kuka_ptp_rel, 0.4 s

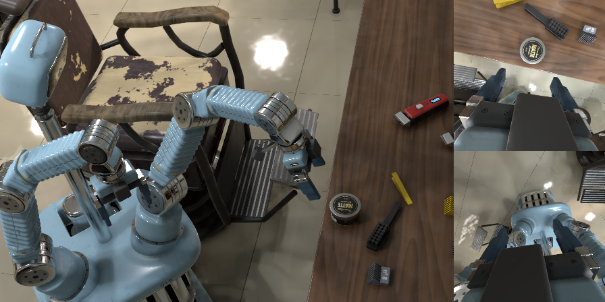R joints -74 26 -25 56 -2 115 49, 307 60 173, 0 0 -100, 0 -100 0, 94. L joints 26 8 23 59 -37 94 33, 468 475 131, 22 26 -94, 74 -67 -1, 94. Torso joints 255. Camera 1297 -57 1283, -65 26 -72, 50 85 -15

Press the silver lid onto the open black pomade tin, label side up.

END
